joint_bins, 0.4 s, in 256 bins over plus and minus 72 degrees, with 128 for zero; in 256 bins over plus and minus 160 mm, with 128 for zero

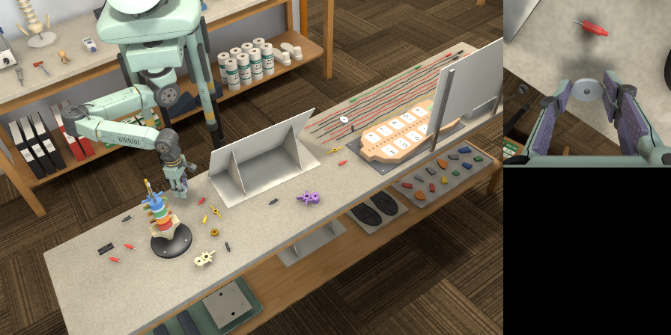R joints 57 100 -90 133 -83 83 3, 575 59 815, 0 0 -100, 95 -31 0, 44. Torso joints 617. Base. Camera 1707 421 2039, -70 -5 -71, 3 99 -11

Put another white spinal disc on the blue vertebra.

125 140 146 112 149 138 136 87 128 128 128 128
